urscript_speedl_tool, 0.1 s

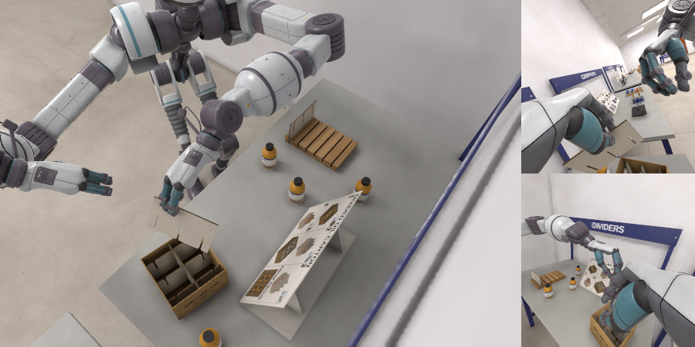R -398 798 520, 31 88 35, 92 -19 -34, 14, tips 22 41 153, 34 75 155, 9 75 154. L -212 826 479, -32 88 -35, 26 44 86, 0, tips 22 -49 153, 34 -68 154, 9 -67 155. Base. Camera 1213, 1 82 57, 100 -1 0

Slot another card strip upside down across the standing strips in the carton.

speedl(in_tool([-0.037, -0.131, 0.025, 0.25, -0.65, 0.13]), a=5) # right
rq_move(225) # right
set_thumb([0.000, 0.000, 0.000]) # right
set_index([0.000, 0.000, 0.000]) # right
set_middle([0.000, 0.000, 0.000]) # right
speedl(in_tool([0.044, -0.042, 0.192, -0.50, -0.12, 0.48]), a=5) # left
rq_move(255) # left
set_thumb([0.000, 0.000, 0.000]) # left
set_index([0.000, 0.000, 0.000]) # left
set_middle([0.000, 0.000, 0.000]) # left
set_base([0.000, 0.000, 0.00])
